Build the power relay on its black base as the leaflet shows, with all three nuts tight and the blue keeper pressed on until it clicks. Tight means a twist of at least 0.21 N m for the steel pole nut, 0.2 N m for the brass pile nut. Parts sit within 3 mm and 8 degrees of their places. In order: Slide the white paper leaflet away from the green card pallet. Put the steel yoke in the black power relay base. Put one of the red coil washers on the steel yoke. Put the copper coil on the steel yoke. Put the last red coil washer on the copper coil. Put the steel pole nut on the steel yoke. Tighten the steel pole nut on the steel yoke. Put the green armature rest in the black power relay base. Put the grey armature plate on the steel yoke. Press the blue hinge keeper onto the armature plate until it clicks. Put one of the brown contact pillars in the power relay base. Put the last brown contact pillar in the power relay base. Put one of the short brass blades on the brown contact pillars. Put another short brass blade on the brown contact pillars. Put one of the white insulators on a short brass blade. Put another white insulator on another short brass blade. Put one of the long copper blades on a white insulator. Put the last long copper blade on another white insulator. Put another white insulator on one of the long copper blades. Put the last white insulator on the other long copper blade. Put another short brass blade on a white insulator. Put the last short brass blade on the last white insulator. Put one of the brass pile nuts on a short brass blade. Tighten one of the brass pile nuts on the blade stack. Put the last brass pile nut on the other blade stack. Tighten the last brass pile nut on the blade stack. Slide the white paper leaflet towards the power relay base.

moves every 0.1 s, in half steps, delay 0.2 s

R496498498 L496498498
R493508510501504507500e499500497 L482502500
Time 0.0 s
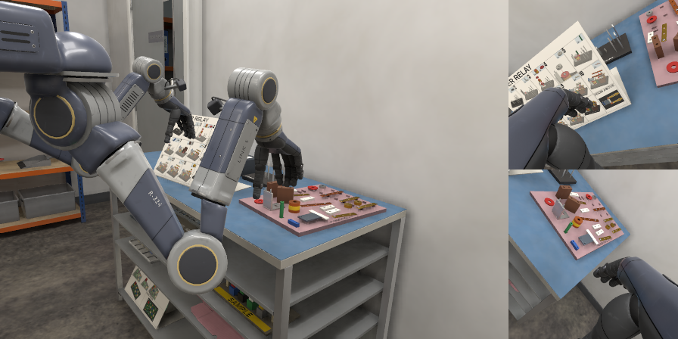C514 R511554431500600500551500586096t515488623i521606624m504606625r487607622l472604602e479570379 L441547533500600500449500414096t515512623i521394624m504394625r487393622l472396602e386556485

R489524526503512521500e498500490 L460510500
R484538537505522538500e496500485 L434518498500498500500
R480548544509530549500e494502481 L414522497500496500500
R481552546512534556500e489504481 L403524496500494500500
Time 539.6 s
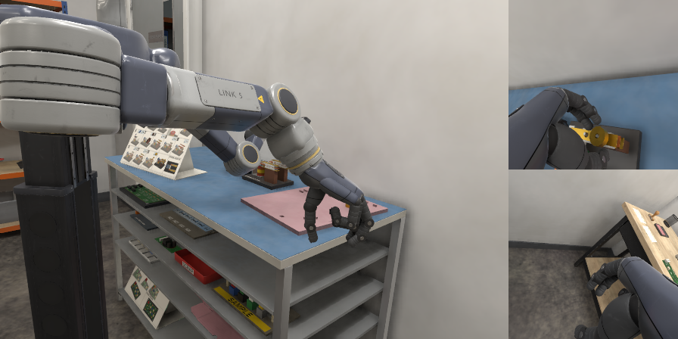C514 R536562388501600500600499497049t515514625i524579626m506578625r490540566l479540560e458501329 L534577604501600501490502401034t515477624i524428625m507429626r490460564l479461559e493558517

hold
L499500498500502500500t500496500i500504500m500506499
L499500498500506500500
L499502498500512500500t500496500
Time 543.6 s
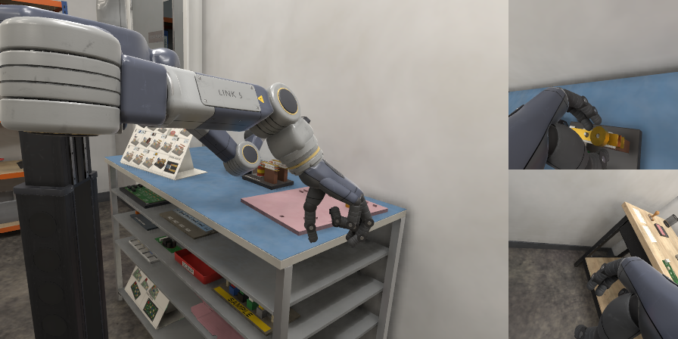C514 R536562388501600500600499497049t515514625i524579626m506578625r490540566l479540560e458501329 L534577604501600502491502400033t515477624i524429626m507429625r490459564l478460558e493558517

Lr500500501l500501501
hold
hold
hold
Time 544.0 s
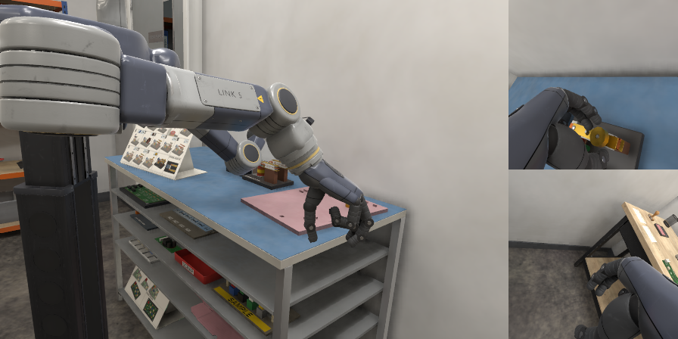C514 R536562388501600500600499497049t515514625i524579626m506578625r490540566l479540560e458501329 L534577604500600502491502400033t515477624i524429626m507429625r490460566l478461560e493558517

L500500500
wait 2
L497498499500504500500t500499500i499503500m500502500
L497500499500508500500t500496500i499506500m500505500
L497500499500516500500m500505500
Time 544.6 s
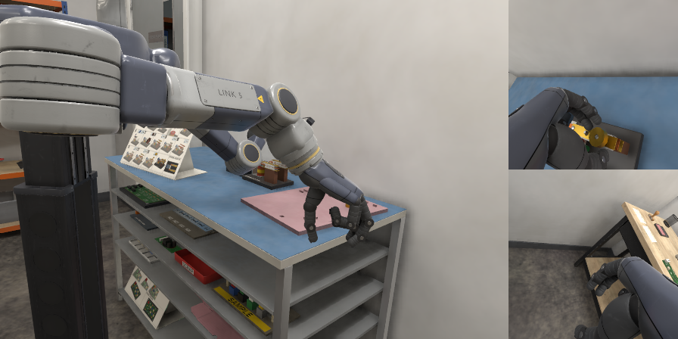C514 R536562388501600500600499497049t515514625i524579626m506578625r490540566l479540560e458501329 L534577604500600502491502400033t515477624i524429626m507429625r490460566l478461560e493558517

L497498499500530500500i500506500m500505500
L497500499499560498500t500497501m500504500
L496500501497588499500t500497501i500501500e489506522
L496500501500604500500t500496500m500501499
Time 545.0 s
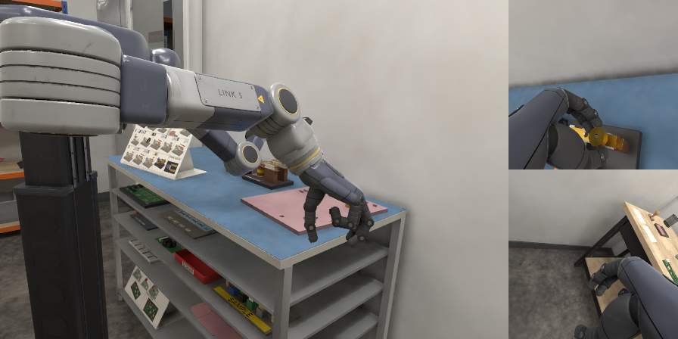C514 R536562388501600500600499497049t515514625i524579626m506578625r490540566l479540560e458501329 L534577604500600502471502404024t515474624i524434626m507434626r490460566l478461560e491560518

L497498499499610498500t500495498i499506498m500504498
L497498499499610498500t501489497i499509498m499506498r500500497l501500497
L497498499499610498500t501486495i499512497m499509497
L496498501499610498500t502480493i498514496m499510496r500500497
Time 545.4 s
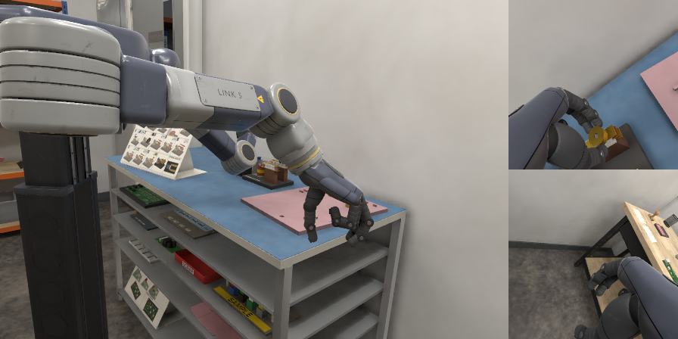C514 R535562388501600500600499497049t515514625i524579626m506578625r490540566l479540560e458501329 L534578604500600501412501453020t515471624i524435626m507436625r490460566l478461559e488558531

L496498501499606498500t502479493r500500497l501499497e486430589
L494498499499570498500i498514496m500509497r500500497
L494498499499526498500t501481494m500508497
Lt501484495i498512496m500507498r500500497l500500498
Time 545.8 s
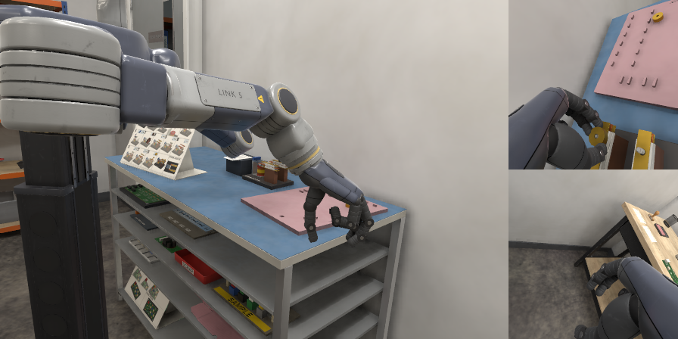C514 R536562388501600500600499497049t515514625i524579626m506578625r490540566l479540560e458501328 L534578605501600500404501529018t515470624i524436626m505438624r490460562l479461556e486546548

Lt501487496i498511497m500506498l500500498
Lt501490497i499508497m500504498
L494498499500496500500t500496499i500504499m500502499r500500501l501500500
L496498498499488503500t500501500i500499500m500500499l500500501
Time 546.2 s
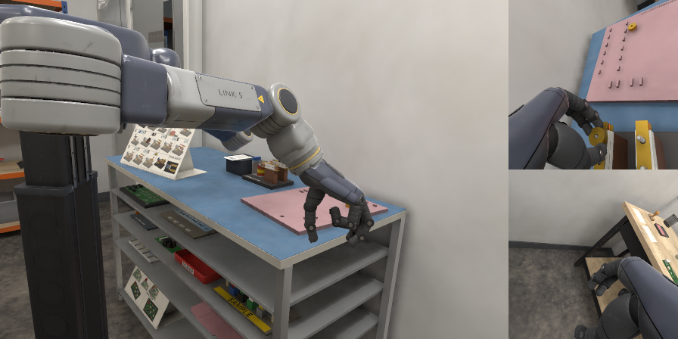C514 R536562388500600500600499497049t515514625i524579626m506578625r490540566l479540560e458501328 L534578605502600500406502534018t515470624i524436626m506438625r490460559l479460553e485545548

L498498497499454503500t500502500i500499500m500499500
L498498497500414500500t500503500i500497500m500498500l500500501
L497498495500392500500t500504500i500496500m500496500
L498498497500386500500t501507500i499493500m500493500r500500502l500500502
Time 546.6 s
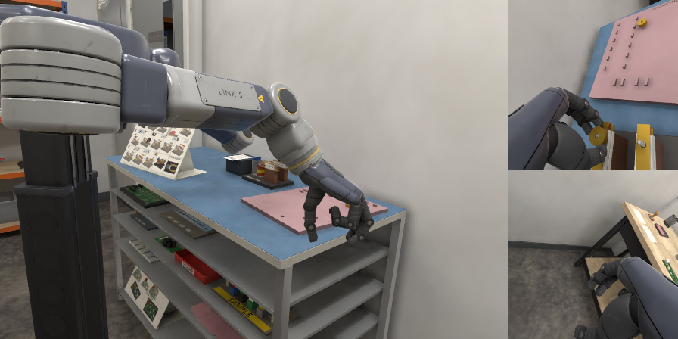C514 R535562388501600499600499497049t515514625i524579626m506578625r490540566l479540560e458501329 L534578605501600500400501509022t515472624i525434626m506436625r491460560l479460554e487553540

L499500498500386500500t500504500i499495499m501493499r500499503l501501503e514532413
L501500497501388502500m501496500r500500504
L502498499501390502500i500500499r499499503l500501503
L503496501501392502500r499500502
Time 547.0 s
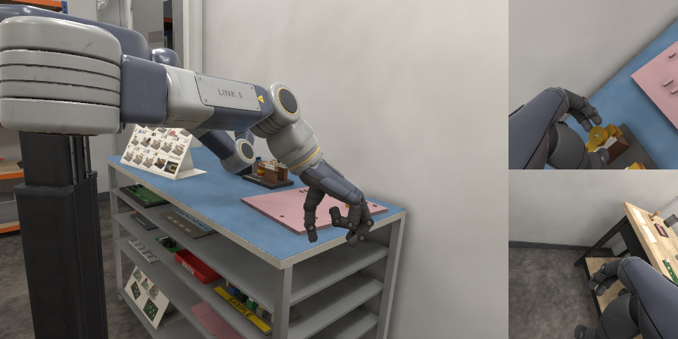C514 R535562388501600499600499497049t515514625i524579626m506578625r490540566l479540560e458501329 L534578604501600500429501430034t515478624i524428626m506428625r491459562l479461556e489560521

L503496501501414502500r500500502
L500498500501458502500l500500501
L500498500501490502500
Lr500500501
